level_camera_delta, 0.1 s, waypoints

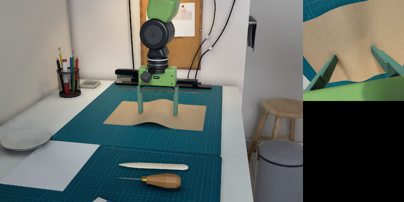R 17 371 995, 0 100 0, -98 0 20, 99. Base. Camera 387, 0 32 95, 100 1 0

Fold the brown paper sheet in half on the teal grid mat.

R500513500500500500496 B500500500
